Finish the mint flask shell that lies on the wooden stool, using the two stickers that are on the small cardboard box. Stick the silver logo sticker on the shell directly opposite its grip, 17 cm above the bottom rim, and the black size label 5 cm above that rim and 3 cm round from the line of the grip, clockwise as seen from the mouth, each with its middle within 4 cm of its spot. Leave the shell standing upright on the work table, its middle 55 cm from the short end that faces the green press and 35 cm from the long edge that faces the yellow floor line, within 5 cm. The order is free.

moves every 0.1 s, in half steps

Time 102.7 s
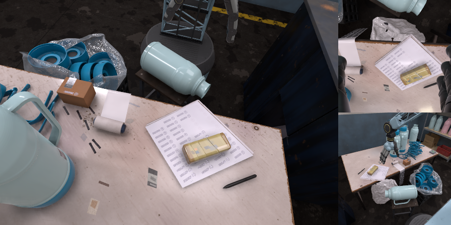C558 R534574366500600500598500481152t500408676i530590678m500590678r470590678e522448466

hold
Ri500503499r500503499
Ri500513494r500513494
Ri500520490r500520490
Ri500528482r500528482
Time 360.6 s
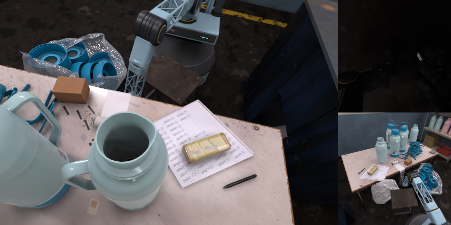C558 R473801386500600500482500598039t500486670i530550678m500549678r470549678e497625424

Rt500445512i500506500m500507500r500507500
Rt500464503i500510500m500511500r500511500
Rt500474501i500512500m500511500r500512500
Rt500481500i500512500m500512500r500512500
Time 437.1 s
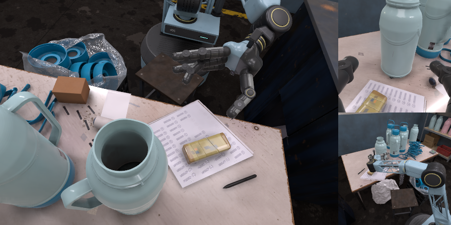C558 R541591317437526427424500565119t500428676i530625657m500570678r470624657e548540472

hold
hold
hold
hold
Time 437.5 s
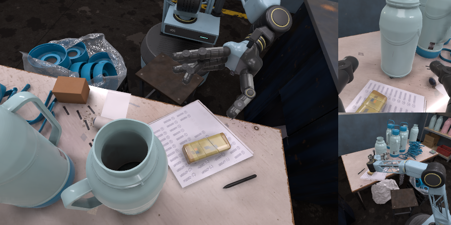C558 R541591317437526427424500565119t500427676i530625657m500570678r470624657e548540472

done
